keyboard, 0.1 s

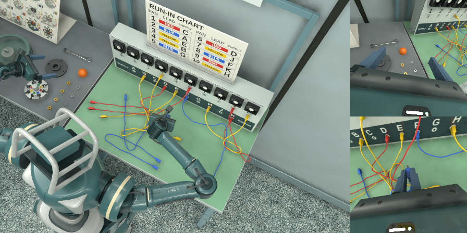R 24 1475 693, 21 74 64, 95 0 -31, 11. L -529 1383 898, 70 53 48, 57 0 -82, 110. Base. Camera 1593, 4 90 43, 100 -4 0

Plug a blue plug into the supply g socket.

R> d23 f3 w9 e2 x11
